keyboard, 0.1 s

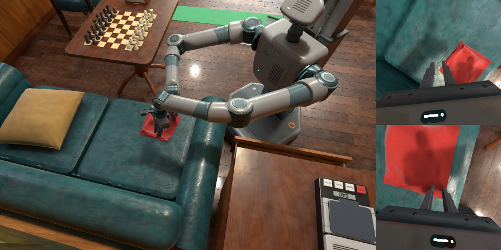R -134 1131 700, -5 100 1, 24 0 97, 26. L -211 1009 525, -23 96 -13, -48 0 88, 24. Camera 1604, -4 87 49, 100 5 0

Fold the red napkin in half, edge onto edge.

R> f1
